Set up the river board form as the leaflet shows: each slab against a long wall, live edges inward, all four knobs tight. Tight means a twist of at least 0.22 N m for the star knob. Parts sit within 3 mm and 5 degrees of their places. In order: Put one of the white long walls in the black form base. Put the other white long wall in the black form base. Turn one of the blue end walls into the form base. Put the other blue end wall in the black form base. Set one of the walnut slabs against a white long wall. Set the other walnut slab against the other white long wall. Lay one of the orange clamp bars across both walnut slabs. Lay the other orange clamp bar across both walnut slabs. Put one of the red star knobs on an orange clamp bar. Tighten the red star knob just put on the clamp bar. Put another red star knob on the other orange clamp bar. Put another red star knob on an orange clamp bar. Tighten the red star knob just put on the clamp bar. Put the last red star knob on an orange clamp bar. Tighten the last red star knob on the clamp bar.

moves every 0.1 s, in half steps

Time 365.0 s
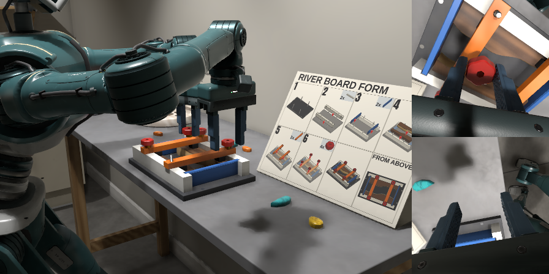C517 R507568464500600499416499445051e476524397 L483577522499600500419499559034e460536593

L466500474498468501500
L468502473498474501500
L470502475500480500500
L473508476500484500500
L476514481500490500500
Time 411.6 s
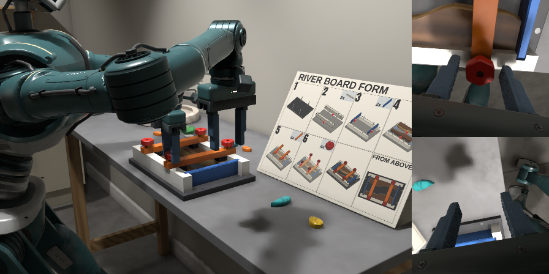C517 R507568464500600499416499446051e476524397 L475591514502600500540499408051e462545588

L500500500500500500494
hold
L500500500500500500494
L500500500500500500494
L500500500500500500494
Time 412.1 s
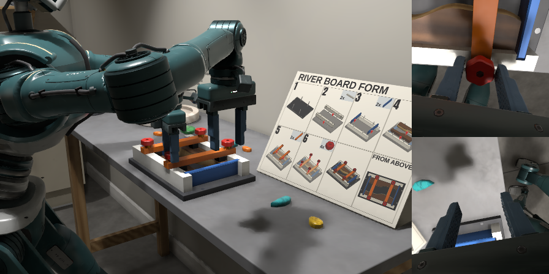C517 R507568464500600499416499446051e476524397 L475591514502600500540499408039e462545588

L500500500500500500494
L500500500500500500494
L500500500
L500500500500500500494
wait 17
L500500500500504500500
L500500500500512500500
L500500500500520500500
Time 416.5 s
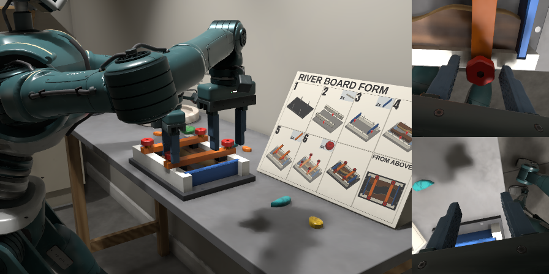C517 R507568464500600499416499446051e476524397 L475591514502600500538499407051e462545588

L500500500500500500460
L500500500500500500460
L500500500500500500461
hold
hold
hold
hold
L500500500500502500500
hold
hold
L499500498500504500500
hold
L500500500500500500500
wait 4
L500500500500500500519
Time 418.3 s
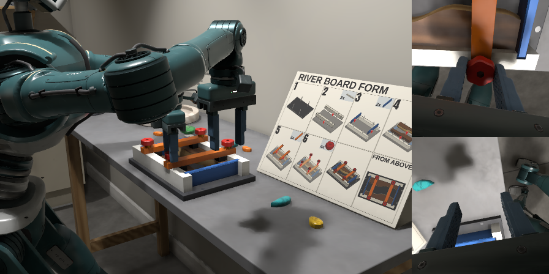C517 R507568464500600499416499446051e476524397 L475591514502600500537499407033e462545588

hold
hold
hold
hold
hold
L500494500
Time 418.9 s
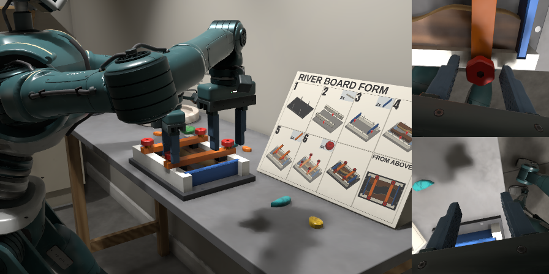C517 R507568464500600499416499446051e476524397 L475591514502600500537499407052e462545588

L500484500
L499470498
L499460498
L499448498
L499438504e502450501
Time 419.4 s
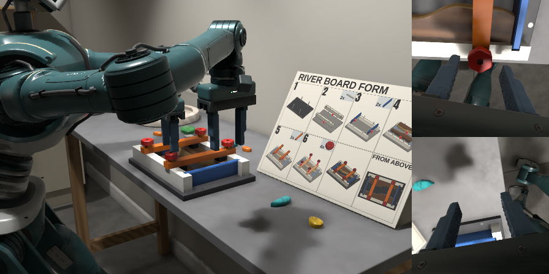C517 R507568464500600499416499446051e476524397 L475581514502600500537499407052e463540587

L497438519e493440519
L494442539
L489464561500496500500
L488486578500492500500
L487496584500488500500
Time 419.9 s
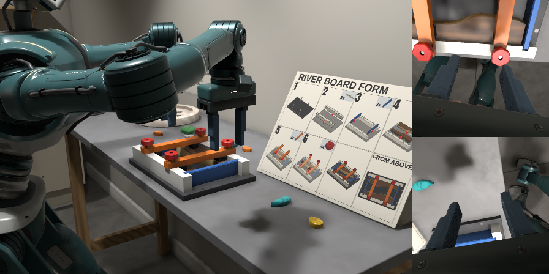C517 R507568464500600499416499446051e476524397 L473569526502600500540499408052e457531599

L485498585501484502505e443496573
L485494585501478502500
L485490585500474500500
L486490587500474500500
L484494589501474502504
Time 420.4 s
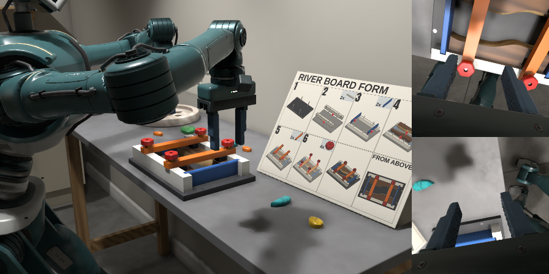C517 R507568464500600499416499446051e476524397 L469568550502600499558498419057e439531618

L484494587502474501500
L485492585502474499503
L483492583500472500500
L478494582500472500503
L476494581501474502500
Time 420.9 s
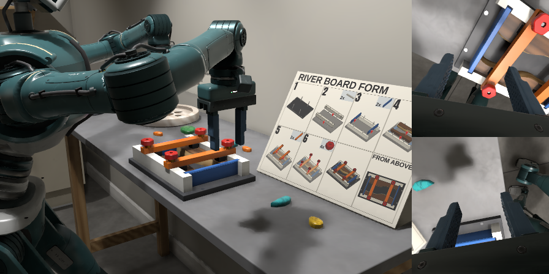C517 R507568464500600499416499446051e476524397 L465566575502600500577498437067e417533630

L473492578501474502503
L467494577502474499500
L463496578502474499504
L460494577500474500500
L460494577500474500503
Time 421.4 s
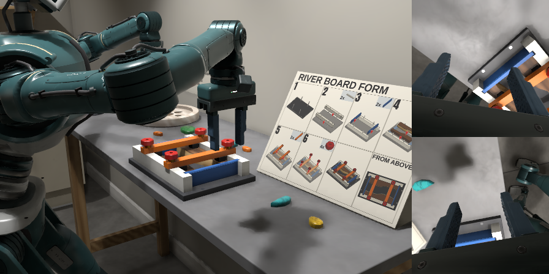C517 R507568464500600499416499446051e476524397 L455564597502600500591498458074e393533634

L456496576501474502500
L455498572501472502503
L456498568502474499500
L457498565502474499503
L458496561500474500500
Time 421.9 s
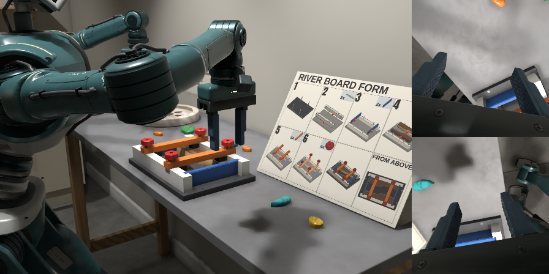C517 R507568464500600499416499446051e476524397 L443563616502600501598499482083e372533631

Re499500498 L463496555501474502504e457506487
L469496546501476502500
L474496536500480500503
L480498524502486499500
L489498513502492499500
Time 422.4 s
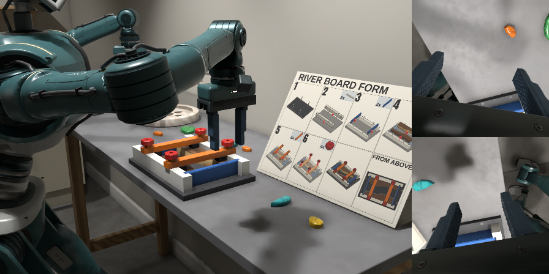C517 R507568464500600499416499446051e476524397 L435562628501600501600499501090e363534628

L495498505500496500500
L499500502
hold
hold
hold
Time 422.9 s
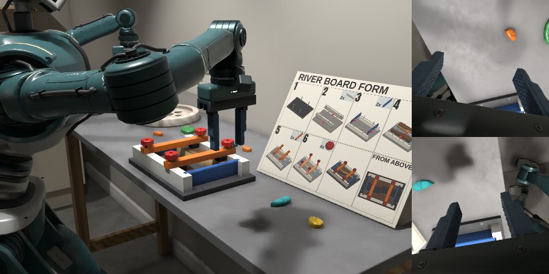C517 R507568464500600499416499446051e476524397 L434562629501600501600499504090e362534628

hold
hold
hold
hold
hold
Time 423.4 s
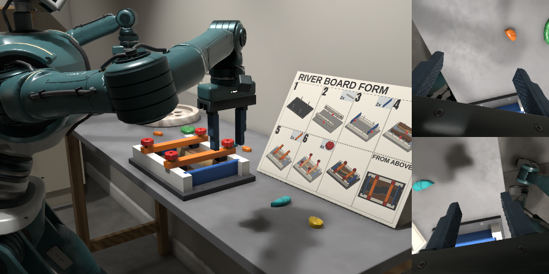C517 R507568464500600499416499446051e476524397 L434562629501600501600499504090e362534628

done
